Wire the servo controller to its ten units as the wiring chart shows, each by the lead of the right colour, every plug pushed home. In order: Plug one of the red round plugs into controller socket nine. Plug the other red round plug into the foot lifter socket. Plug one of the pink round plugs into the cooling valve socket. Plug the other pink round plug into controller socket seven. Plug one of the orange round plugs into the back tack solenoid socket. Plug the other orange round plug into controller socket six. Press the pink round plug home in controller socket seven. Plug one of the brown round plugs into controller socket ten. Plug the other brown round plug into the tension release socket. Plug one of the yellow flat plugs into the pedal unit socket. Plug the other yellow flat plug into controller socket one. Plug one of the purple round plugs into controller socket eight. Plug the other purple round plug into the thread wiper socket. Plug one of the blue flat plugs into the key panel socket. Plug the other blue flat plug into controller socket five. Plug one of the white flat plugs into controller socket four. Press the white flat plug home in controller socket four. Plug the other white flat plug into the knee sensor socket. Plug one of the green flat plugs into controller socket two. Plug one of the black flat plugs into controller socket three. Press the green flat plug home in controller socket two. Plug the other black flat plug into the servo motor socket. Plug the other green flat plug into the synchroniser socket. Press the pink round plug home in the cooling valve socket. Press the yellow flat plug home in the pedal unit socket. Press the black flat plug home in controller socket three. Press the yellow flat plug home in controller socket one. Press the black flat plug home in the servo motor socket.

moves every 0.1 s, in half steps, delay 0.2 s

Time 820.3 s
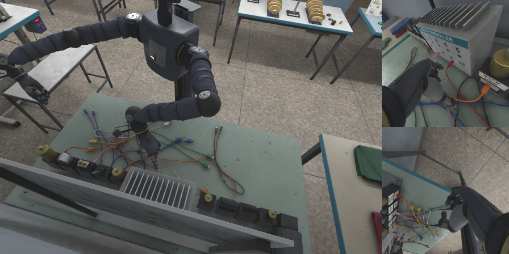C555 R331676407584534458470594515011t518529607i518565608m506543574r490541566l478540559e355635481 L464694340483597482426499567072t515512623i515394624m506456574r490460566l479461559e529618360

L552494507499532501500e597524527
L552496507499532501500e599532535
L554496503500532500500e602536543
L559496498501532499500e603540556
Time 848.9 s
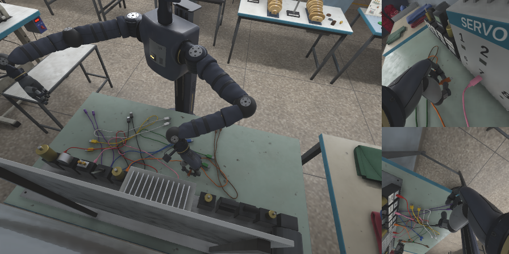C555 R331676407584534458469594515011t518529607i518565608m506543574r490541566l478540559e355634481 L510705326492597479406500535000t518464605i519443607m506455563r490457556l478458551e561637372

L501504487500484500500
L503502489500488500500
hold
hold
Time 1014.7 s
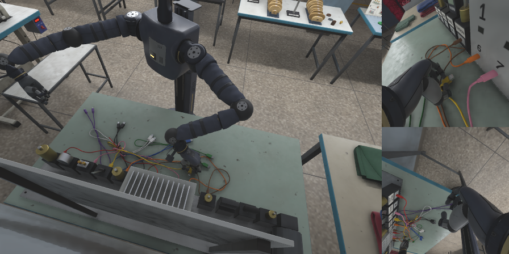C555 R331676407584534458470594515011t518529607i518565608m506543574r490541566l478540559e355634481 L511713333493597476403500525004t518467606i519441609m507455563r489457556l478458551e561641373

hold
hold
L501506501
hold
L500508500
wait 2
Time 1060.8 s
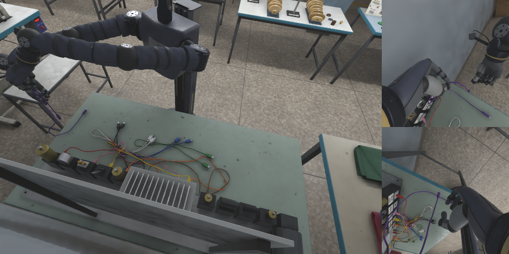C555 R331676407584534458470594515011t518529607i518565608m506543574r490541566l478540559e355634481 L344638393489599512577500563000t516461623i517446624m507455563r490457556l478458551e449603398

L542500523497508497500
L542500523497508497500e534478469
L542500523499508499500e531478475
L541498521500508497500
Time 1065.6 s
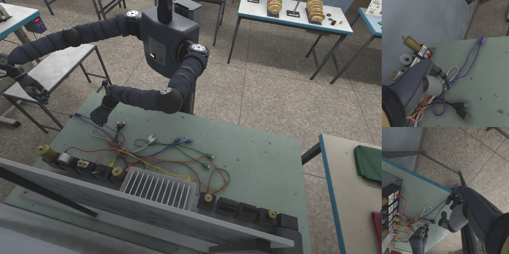C555 R331676407584534458470594515011t518529607i518565608m506543574r490541566l478540559e355633481 L397696390495600508586500551000t516461624i517446624m507455563r490457556l478458551e488621363

hold
hold
Lt502480492i503518492m500500501r500500501l500500501
Lt501494497i501505497m500499503r500501502l501502502
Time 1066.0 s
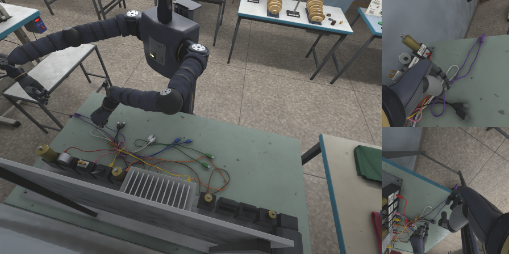C555 R331676407584534458470594515011t518529607i518565608m506543574r490541566l478540559e355633481 L397697390495600508586500551000t516461624i517446624m507455563r490457556l478458551e488621363

Lt500509500i499491500m500501506r500501505l500501504
Lt499514501i498485501m500502509r500502505l500501505
Lt499516502i498484502l500501504
Lt499509501i499492501m499500505r500500502l500500502
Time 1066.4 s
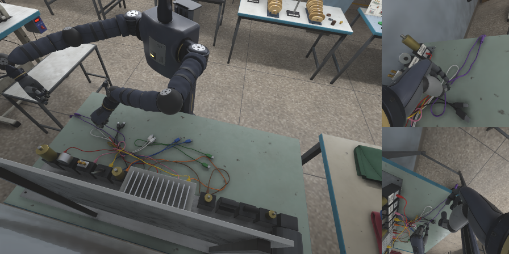C555 R331676407584534458470594515011t518529607i518565608m506543574r490541566l478540559e355633481 L397697390495600508586500551006t516468624i516438624m507456570r490458561l478460555e488621363

Lt500503500r500500502l500500502
Li500501500m500500501r500500502
Lt500499500r500500502
Lr500501503l501501502
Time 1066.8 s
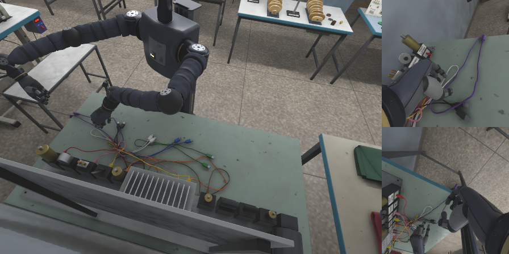C555 R331676407584534458470594515011t518529607i518565608m506543574r490541566l478540559e355633481 L397697390495600508586500551018t515476624i515430625m506456574r490459564l478460558e488621363

L500498500r500501502
L500494500
L500488500
L501484501
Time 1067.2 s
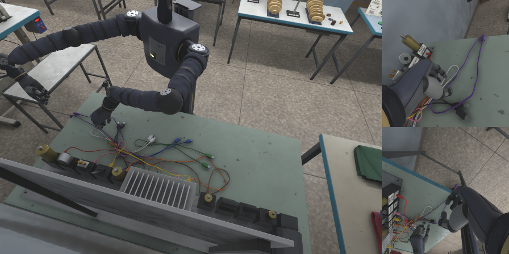C555 R331676407584534458470594515011t518529607i518565608m506543574r490541566l478540559e355633481 L397696390495600508586500551017t515476625i515431625m506457574r490460566l479461560e488621363

L501476501
L501468501
L500466503
L499468501
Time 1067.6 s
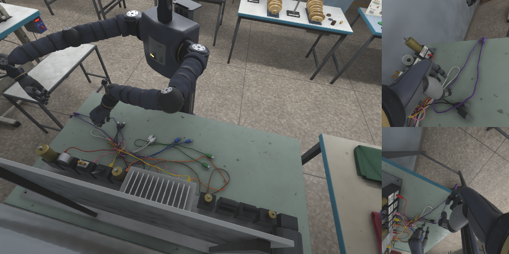C555 R331676407584534458470594515011t518529607i518565608m506543574r490541566l478540559e355633481 L398691390495600508586500551017t515475625i515431625m506457574r490460566l479461560e489618363

L500478500
L500490500
L500498500
hold
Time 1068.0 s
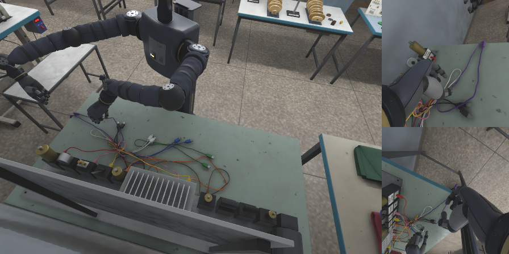C555 R331676407584534458470594515011t518529607i518565608m506543574r490541566l478540559e355633481 L397687391495600508586500551017t515475625i515431625m506457574r490460566l479461560e490616363

hold
B500500495
B500500481
R499500501 B500500463
R496500507 Le497492503 B500500448
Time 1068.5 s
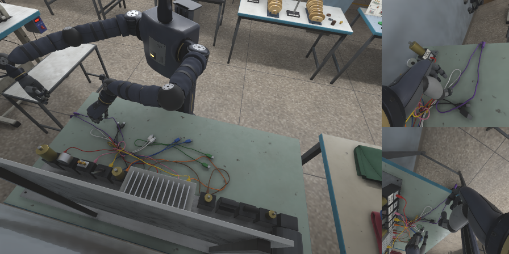C555 R329676410583534457470594516011t518529607i518565608m506543574r490541566l478540559e355633484 L396687392495600508587500550017t515475625i515431625m506457574r490460566l479461560e487616363

L497500506 B500500442
L497498506 B500500446
B500500459
B500500477
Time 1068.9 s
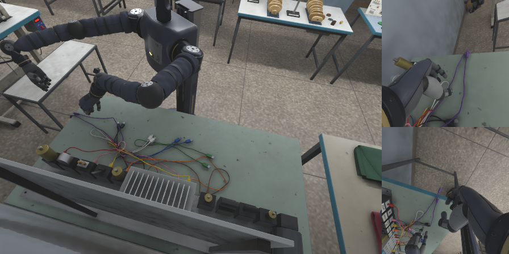C555 R318676436575534444473594520011t518529607i518565608m506543574r490541566l478540559e355634505 L380687408497600508594500535017t515475625i515431625m506457574r490460566l479461560e467615364

R504498493 L503500494
L503500494
R501500496
hold
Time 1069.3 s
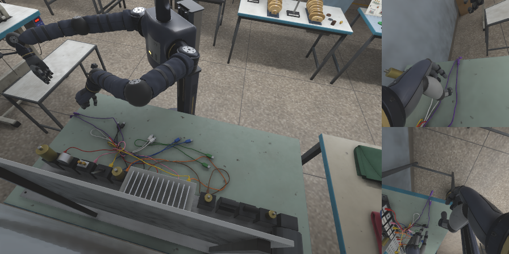C555 R316676442573534441474594521011t518529607i518565608m506543574r490541566l478540559e356634510 L377687412497600509595500531017t515475625i515431625m506457574r490460566l479461560e462615365

hold
hold
hold
hold
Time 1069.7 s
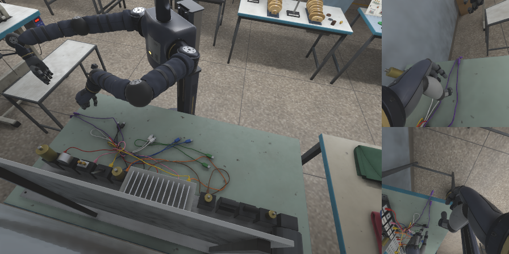C555 R316676442573534441473594521011t518529607i518565608m506543574r490541566l478540559e356634509 L378687412497600509595500531017t515475625i515431625m506457574r490460566l479461560e462615365

Lt500505501i499494501
Lt500516502i499482502
Lt500528500i500471499
Lt500530498i501473497
Lt500521497i501483497
hold
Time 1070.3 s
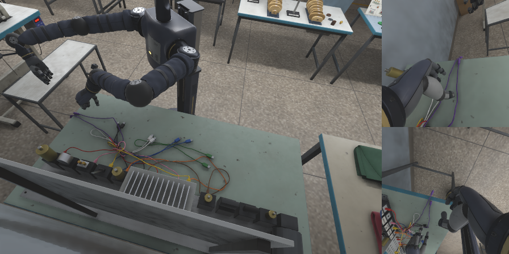C555 R316676442573534441473594521011t518529607i518565608m506543574r490541566l478540559e356634509 L378687412497600509595500531051t515497626i515406626m506457574r490460566l479461560e462615365

hold
hold
hold
L499498501499502501500
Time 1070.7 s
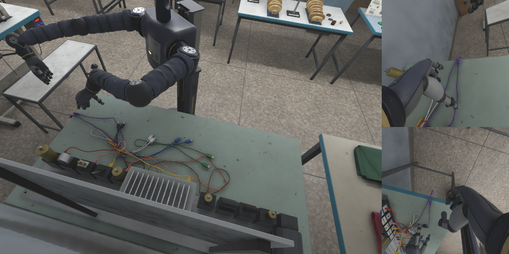C555 R316676442573534441473594521011t518529607i518565608m506543574r490541566l478540559e356634509 L378687412497600509595500531072t515512623i515395624m506457574r490460566l479461560e462615365

L491494503497506506500
L483490506494514508500
L476484510491520514500
L469478514487528518500
